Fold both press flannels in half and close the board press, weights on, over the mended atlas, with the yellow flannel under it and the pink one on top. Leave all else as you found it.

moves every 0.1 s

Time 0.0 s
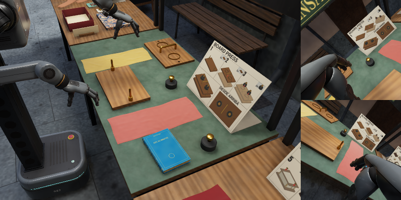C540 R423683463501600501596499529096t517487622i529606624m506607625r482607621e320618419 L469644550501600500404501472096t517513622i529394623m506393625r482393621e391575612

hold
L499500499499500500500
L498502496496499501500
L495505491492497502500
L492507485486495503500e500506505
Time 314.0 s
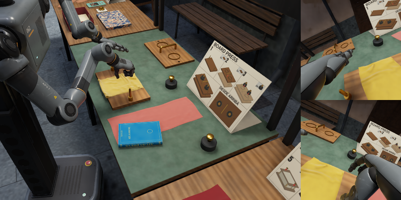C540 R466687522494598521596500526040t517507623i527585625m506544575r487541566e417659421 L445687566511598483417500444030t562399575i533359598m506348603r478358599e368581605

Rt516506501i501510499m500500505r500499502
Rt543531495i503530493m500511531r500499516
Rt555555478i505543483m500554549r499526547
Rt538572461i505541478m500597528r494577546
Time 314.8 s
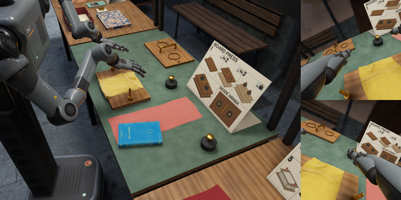C540 R466687522494598521596500526028t563600576i533638601m506651604r479637604e417659421 L445687566511598483417500444028t559397574i533358597m506347602r478356597e368581605

Rt495503498r499507493
R501499499500501501500m500501499 L501499498
R501498497501502502500 L503498494499499501500
R502496494502503503500 L505496489497498502500
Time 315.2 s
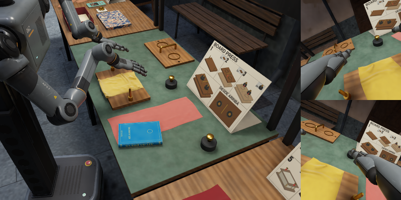C540 R466686521493597522597501525028t558603574i533642597m506653602r478644597e417659421 L445687565511598482417499444028t559397574i533358597m506347602r478356597e369581606

R502495492502504504500 L507494486496497502500
R502495492502505504500 L508494486496497502500
R502496493502504504500 L507496488497498502500
R502496494501503504500 L506496489497498502500
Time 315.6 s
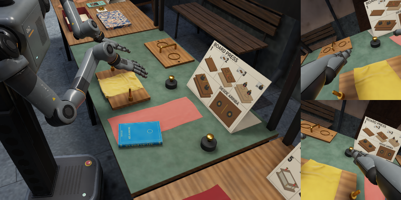C540 R467684518489596525598506519028t558603574i533642597m506653602r478644597e415660420 L448685559508597477420493441028t559397574i533358597m506347602r478356597e370584606

R502496494501504503500 L505496489497498502500e501511502
R502496494502504503500 L506496487497498502500e496521503
R503495491502505505500 L507495485496497503500e489537503
R504494489503506506500 L509493483495496503500e485552501
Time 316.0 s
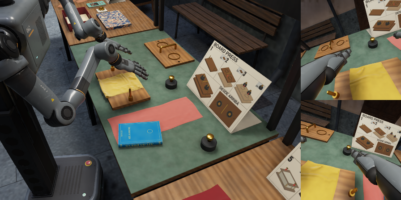C540 R468683515485595528598511513028t558603574i533642597m506653602r478644597e414661420 L451683553506596472422487439028t559397574i533358597m506347602r478356597e369594607

R504493488503507507500e497501497 L511492482495496503500e492551498
R504492485504508508500e496499496 L513491477494495504500e507541496
R506491483505510509500 L515490472492494505500e519535494
R507492480505511510500 L515490470491494506500
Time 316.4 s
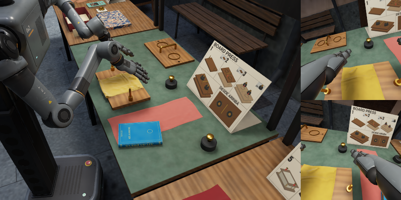C540 R470679509478590537597523502028t558603574i533642597m506653602r478644597e412661418 L456679543502593463429475435028t559397574i533358597m506347602r478356597e370613606

R507491480505510510500 L515489471491494506500
R507490479505510510500 L514489472491494506500
R506491479504511510500 L513489473491494505500
R507491479504511510500 L513489474492494505500
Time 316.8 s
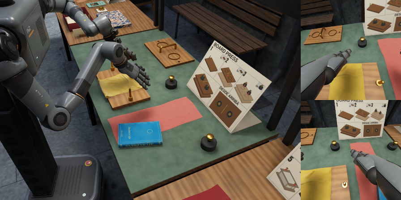C540 R472675502472584546593535491028t558603574i533642597m506653602r478644597e410663418 L461675532498588452436462433028t559397574i533358597m506347602r478356597e381623602

R507491479505510510500e501498494 L514488475491494506500
R508491479505510510500e505495488 L513488476491494506500
R509491478505511510500e504496491 L512489475491494505500
R509493478505511511500e500500496 L512491475491494505500
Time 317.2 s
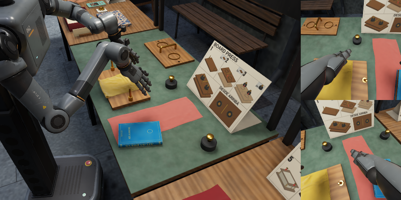C540 R476670492468575558583552478028t558603574i533642597m506653602r478644597e410662414 L467669519496579439448446434028t559397574i533358597m506347602r478356597e391630596

R508494478505510510500 L512492475491494506500
R508495478505510510500 L512493475491494506500
R508496477504511510500 L511495475492494506500
R507498475504511510500 L511497474492494505500
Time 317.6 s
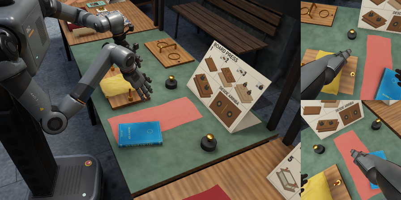C540 R480668483468565569569566470028t558603574i533642597m506653602r478644597e409662414 L472666508495570429459433437028t559397574i533358597m506347602r478356597e400635589

R507500474505510510500e498499493 L511499473491494505500
R507501474505510510500e501497485 L511500472491493506500
R508501474505511510500e502495480 L511500471491493506500
R509501473505511510500e502495480 L511501471491494505500
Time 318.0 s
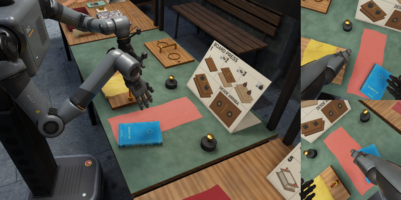C540 R483668472471555578553578466028t558603574i533642597m506653602r478644597e409662409 L477666495497560420472422443028t559397574i533358597m506347602r478356597e407640581

R509500472505510510500e502493479 L512500471491494505500
R508500471505510510500e501491476 L511501471491493506500
R508501471505511510500e501489472 L511501471491493506500
R508501471505511510500e501488470 L511501471491494505500
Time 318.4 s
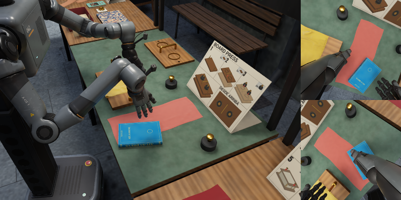C540 R487668460476544586535587465028t558603574i533642597m506653602r478644597e409658398 L482666482500548412484413453028t559397574i533358597m506347602r478356597e412644572

R508501470505510510500e500486470 L510500471491494505500
R508503468505510510500e498486474 L509503471491493505500
R506506467505511510500e495492483 L508507472492493505500
R504513466504510509500 L506516473492494505500
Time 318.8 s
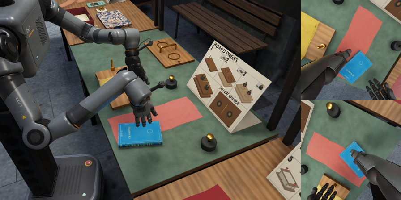C540 R491669447485534593516593468028t558603574i533642597m506653602r478644597e408653388 L486667470505536407495407463028t559397574i533358597m506347602r478356597e415647563

R502521468504509509500 L504525476492495505500
R500526477503507506500 L503532482494496504500
R500528487501504503500 L503533488497497502500
R500526496500501501500 L501528494
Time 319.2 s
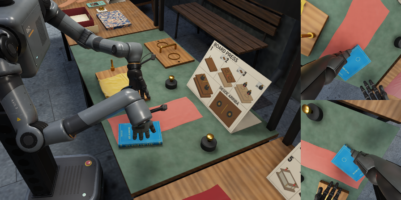C540 R491677437491529595504596471028t558603574i533642597m506653602r478644597e404654387 L488677461508529405502404471028t559397574i533358597m506347602r478356597e414652556

R499522501 L500522498
R499516503 L500515500
R499509502 L499509500
R499504501 Le501499503
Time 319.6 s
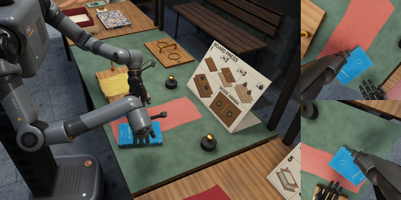C540 R491686437491529595503596471028t558603574i533642597m506653602r478644597e404655388 L488686460509528405502404472028t559397574i533358597m506347602r478356597e412653554

hold
hold
L500500501
hold
L500500500
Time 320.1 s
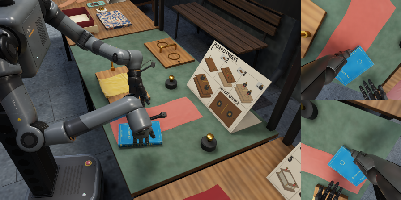C540 R491686437491529595503596471028t558603574i533642597m506653602r478644597e403656388 L488686460509529405502404471028t559397574i533358597m506347602r478356597e413653555

R500501501 L500501499
R500502502 L500503498
R500504503 L500505498
R500506503 L500506497
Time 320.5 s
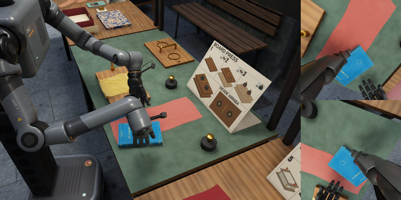C540 R491688438491529595504596471028t558603574i533642597m506653602r478644597e403656388 L488688460509529405502404471028t559397574i533358597m506347602r478356597e413653554

R499508504 L500508497
R499509504 L500510496
R499510504 L500510496
R500510504 L500510496
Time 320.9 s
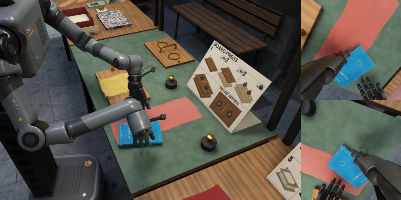C540 R491692440491529595503596471028t558603574i533642597m506653602r478644597e403657389 L488692458509529405502404472028t559397574i533358597m506347602r478356597e412654553

R500509503 L500509497
R500507503 L501507498
R499506502 L501505498
R499504501 L500504499
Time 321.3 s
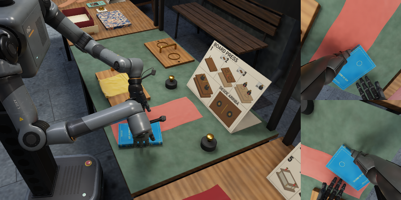C540 R491695441491529595504596471028t558603574i533642597m506653602r478644597e403657390 L489695457509529405502404472028t559397574i533358597m506347602r478356597e412654551

R499502501 L499503499
R500501501
L500500500
hold
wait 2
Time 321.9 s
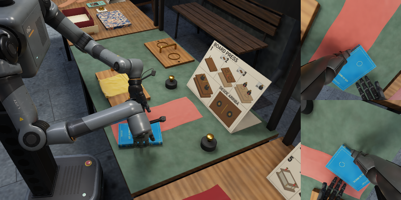C540 R491695441491529595503596471028t558603574i533642597m506653602r478644597e403657391 L489696457509529405502404471028t559397574i533358597m506347602r478356597e412655551

R499500503 L500500498
R499500505 L500500495
R499500507 L501500493
R499499507 L501500493
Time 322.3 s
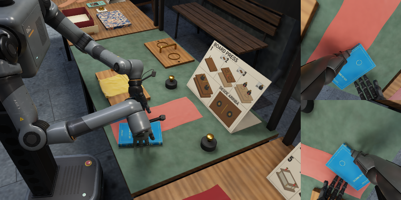C540 R491695443491530595503595470030t558603574i533643596m506655599r478644597e403658391 L489696455509529405503404471029t559397574i533358597m506345600r478355596e413655550

R499500508 L500500493
R499500508 L500500493
R499500507m500497503r500499501 L500500493m500503503
R499500507m500496504 L500500493m500504504
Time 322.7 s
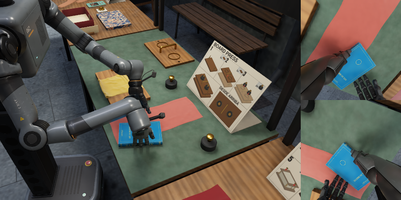C540 R491695444491532595504595469031t558603574i534645594m506656597r478646595e403658391 L489696454509531405503405469030t559397574i533357596m506344597r478353594e414654548

R499500507i500497504m500495505r500498502 L500500493m500505505
R499500508r500498503 L500499492r500503504
R499500508i499496505m500494507r500497504 L500499492m500506507
R499500508 L500499492r501505506
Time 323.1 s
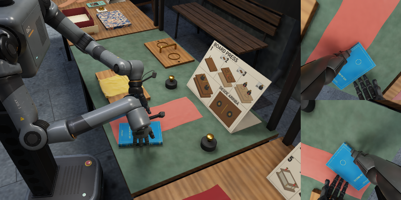C540 R491695444492533594504595468031t558603574i534645593m506656596r478646595e403658392 L489696453509532406503405468030t559397574i533356595m506343596r478353593e415654547

R499500509m500493509r500497503 L500500492m500507509r501506506
Ri499495506 L500500491i500502502m500508509r501506507
R498500509m500492510r500496504 L500499491m500508510r501506507
R498500510i499494507m500492509r501495506 L500499491i500502503m500507508
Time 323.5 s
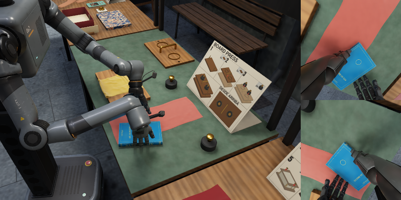C540 R490695445492534594504594467031t558603574i534645594m506657597r478646595e403658392 L489696453509534406503406466030t559397574i533357595m506344597r478353593e415654547

Rm500491510 L500499490r501507508
Ri499493507m500491511 Lm500509510r501508508
R499501509m500490511r501495506 Lr501508509
Rm500489512 L500499490
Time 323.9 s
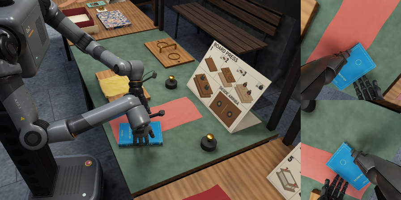C540 R490695445492534594504594466030t558603574i533642597m506657596r478645597e403658392 L489696453509534406503406466030t559397574i533357596m506344597r478353594e415653547

R498501510i499495505m500489513 Lm500509511r501509510
Ri499496505m500488513r501495505 Lm500510511r501508509
Li500502502m500511512r501509510
Ri499495506m500485516r500498502 L500499489m500513514
R499501510i499496505m500486515 Lr501510510
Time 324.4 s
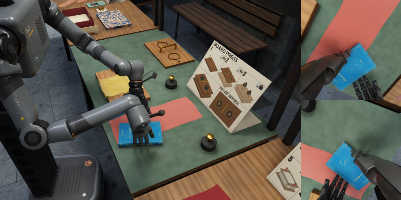C540 R490695445491535593504594465030t558603574i533642597m506657596r478642599e403658392 L490696453509535407503406465030t559397574i533357596m506344598r478354594e416653546

Rm500485515 Lm500513514r501510511
Rm500484516r500499501 L499498489m500514515r501510511
Ri499497503 Lm500514515
Rr500499500 Lr501511511
Rm500484517r500500499 Lm500515515
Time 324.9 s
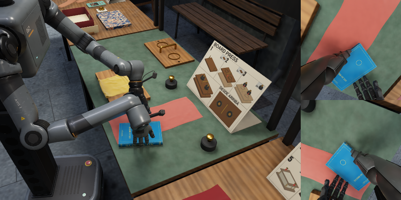C540 R491695445491535593504594465030t558603574i533642597m506656597r478642599e403658392 L489696453509535407504406465029t559397574i533358597m506345599r478355596e416653546

Ri499496504m500483517
Rm500482518r500499502 Lm500515514r501510510
Ri499496504m500481519r500499502
Rm500481519 L500497488i500500499
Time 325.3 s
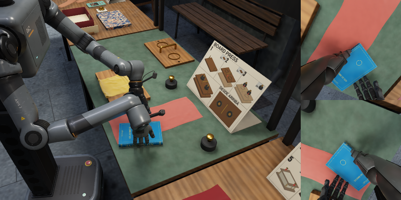C540 R491695445491535593504594465030t558603574i533642597m506657597r478642599e403658392 L489697453508536407504407465028t559397574i533358598m506346600r478356598e416653546

R497500511m500480520r500501499 L500496488r501509509
R497498511m500479520 L500495488m500515514
R498497511m500478521r500502498 L500493488i500501501
R498495511i499497504m500477522 L499491488
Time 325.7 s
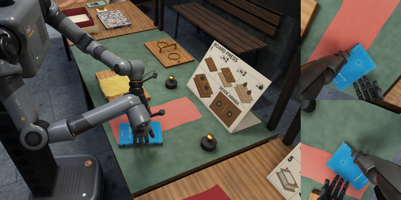C540 R491695445491535593504594465030t558603574i533642597m506657597r478642599e403658392 L490696453508535407504406465029t559397574i533358596m506345599r478358600e416653546

R497493511m500476522r500502498 L499490489m500517516r501505505
R497492511r500502498 L499489490r501504505
R497492511i500497503m500475523r500502498 L499488490i500501502m500518517r500504504
R497491510i500498502m500474524 L500488490
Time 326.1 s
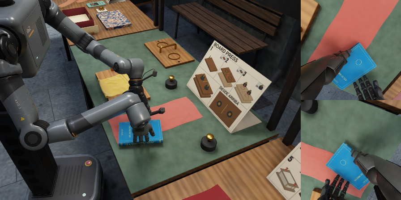C540 R491692445492535593504594465030t558603574i533642597m506657597r478644598e403657391 L489693453508535407504406466029t559397574i533358597m506345598r478358600e416653547

R497491510m500473524r500502497 L500488490m500519518r501506506
R498491511m500472524 L499488489i500499500m500520519r501504504
R498492511m500471525 L499488489i500499499r500503503
R498493511m500470525 L499489489m500521519r500504504
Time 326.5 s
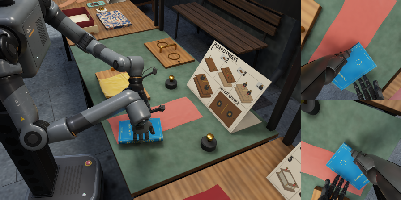C540 R491689445492535593504594465029t558603574i533641598m506656598r478644597e404657391 L490690453509535407504406465030t559397574i533357597m506344598r478357599e416653547

R497494511i500499501m500470525r500502498 L499491489m500522521r500503503
Ri500499500m500469525 L499493489i500499499m500523521
R497497511i500500499m500468525 L499494489m500524522r500503502
Rm500468525r500499502 L499494489r500503502
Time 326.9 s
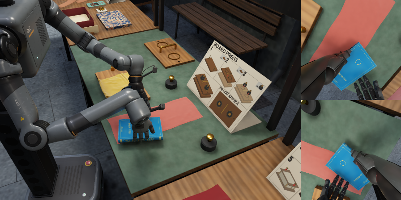C540 R491688445492535593504594465028t558603574i533640599m506655599r478646595e404657390 L489689453508535407504406465030t559397574i533357596m506344597r478357598e417652547

Ri500499500m500468525r500498502 Li500501500m500525523
Lm500526523r500502503
Ri500501500 Li500500499m500527523
Lm500527524
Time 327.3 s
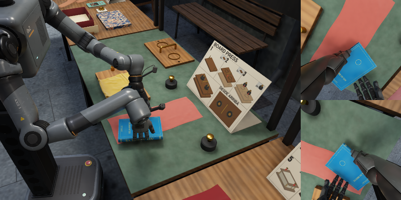C540 R491687445491535593504594465027t558603574i533639599m506653601r478644597e404657390 L490689453509535407504406465030t559397574i533358596m506344597r478357598e417652548

Rm500470524 Li500501501m500528524
R497498512i500503497 L499494488i500499500m500529524
R497496513i500504496m500470524 L499492489i500501501m500530525r500501501
R497493513i500504495m500469524 L499489490i500500501m500531525
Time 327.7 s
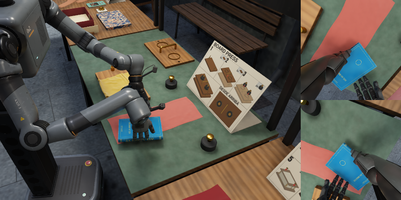C540 R491687445491535593504594465028t558603574i533641599m506655599r478644597e404657390 L490688453509535407504406465029t559397574i533357597m506345598r478357599e417652548

R498490514 L499486491i500500499m500531525
R498487515 L498483491m500532525r500501500
R498484517508499501500i500503496 L498480492492499498500r500500499
R497482519m500468524 L498478494m500533525r500499499
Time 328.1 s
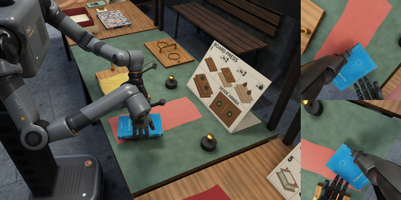C540 R491682446491536593504593465029t558603574i533644595m506654600r478644597e405656390 L490684454509535407504406465028t559397574i533359599m506345599r478358599e417652549

R497481521508499501500i500501499 L497478496492499499500m500533525
R496482522508498501500i500500501m500468524 L497478498492499499500i500498496r500499499
R496482524i500499502 L497479499491498499500i500498496
R496484526509498501500i500498503 L497481501491498499500i500497495r500498498
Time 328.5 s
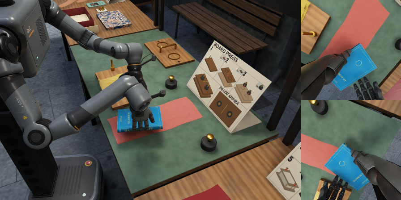C540 R490675450490536593504593464029t558603574i534645594m506653601r478644597e408655391 L489676459511536407504407465028t559397574i533359599m506345599r478358599e417651552

R496485528509497501500 L496482502492498498500i500497495r500499499e492502510
R495487528508497501500i500499500 L496483503491498498500i500497494
R495487529508497500500i500500499 L495484504491498499500r500498498
R495488530508497501500i500499501 L495485505491498499500i500498494
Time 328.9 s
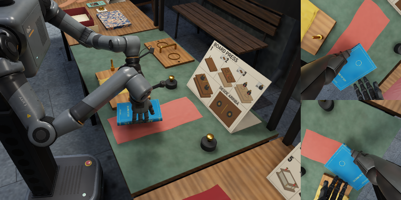C540 R490670456486536592506593464029t558603574i533644595m506653601r478644597e411655393 L488671465515536408506407465029t559397574i533358596m506345599r478357599e415650558

R495489530509497501500i500499502e506500505 L495486505492497498500m500532525r500497497
R494490530509496501500i500499502e506497500 L495488505492497498500i500499500
R493491531m500470523e505499503 L495489505491498498500i500498500r500498497
R492492532508497501500e503503509 L495490507491498498500i500499501r500498497
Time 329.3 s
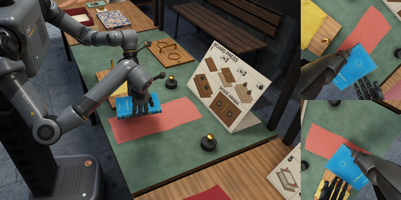C540 R489666464483536592507593465029t558603574i533644596m506653601r478644597e415652393 L486667472518536409507407465030t559397574i534355593m506345599r478356597e411650563

R491495532508496501500i500498502 L494492507491497498500i500502504r500498498
R490496532 L494493508491497498500
R490498532509497502500i500499501 L493495508492498498500
R490498532509497502500i500499501 L493496507492498498500i500501500r500500499
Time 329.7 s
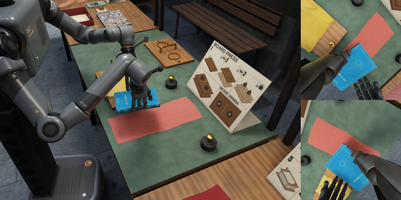C540 R486665472479536591509593465028t558603574i533643596m506653601r478644597e417652396 L484666481522536409508407465030t559397574i533356596m506345599r478353594e406651568

R490498531508497502500 L493496507491497498500i500501500
R490498532508496502500 L494496507491497498500r500501501
R490498532508496502500i500499501 L494496507492497497500i500501501r500500499
R490498532508497502500 L494496507492497497500i500502502r500501501
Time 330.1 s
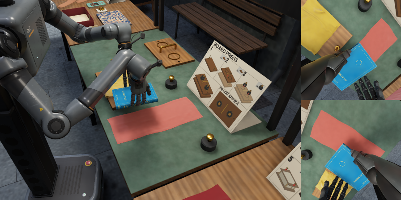C540 R484665481474536590510593465028t558603574i533643596m506653601r478644597e420652400 L481666489526536410510407466029t559397574i533357595m506345599r478355596e400651573

R489498532508497502500 L494496508r500500499
R488498531509497503500 L494496508492498497500i500501501r500500499
R488498531509497503500 L494496508492497497500r500498497
R489497531508497502500 L495496507492497497500r500498496
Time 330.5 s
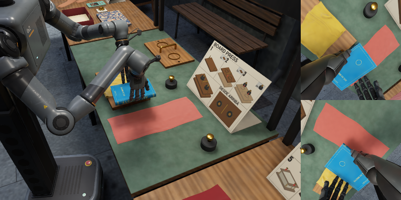C540 R482665489471535589511594466028t558603574i533643596m506653601r478644597e422653404 L478666497530536412511407466029t559397574i533358597m506345599r478358600e394651577

R489498531508497502500 L495495507492497497500i500500501r500498495
R488498532508497503500 L495496508492497497500
R488498532508497503500m500469523 L494496508492498497500r500497494
R488497531508497503500 L495496508492498497500r500497494e479500506
